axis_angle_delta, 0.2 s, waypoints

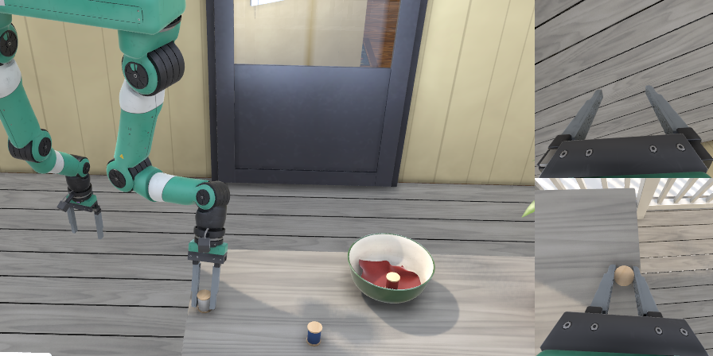R -137 -349 625, -44 -7 -90, -15 99 0, 30. L 229 200 406, 0 0 -100, 0 100 0, 80. Base. Camera -1071 -772 1644, 80 24 -56, 30 -95 2

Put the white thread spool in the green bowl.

right position: 0.0 0.0 0.2; rotation: 0.43 -0.89 -0.17 0.2; gripper: 0.1
left position: 0.0 0.0 0.0
base: 0.0 0.0 0.0
